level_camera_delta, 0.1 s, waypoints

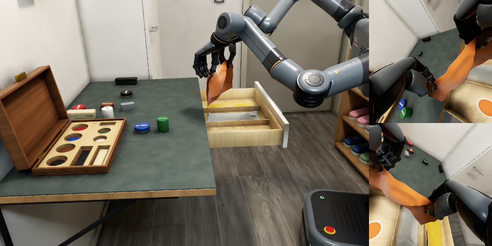R 167 338 1343, 0 100 0, -90 0 44, 0, tips 22 39 123, 24 56 124, 6 54 123, -14 59 121. L 79 338 1201, 0 100 0, 77 0 -64, 0, tips 23 -40 123, 24 -56 124, 6 -53 123, -14 -60 121. Base. Camera 1296, -2 41 91, 100 4 0

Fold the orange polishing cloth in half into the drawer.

R500500500500500500500t500503498i499497500m500499500r500500500 L500500501500499500500t501496499i499503499m500500500r500500500 B500500500
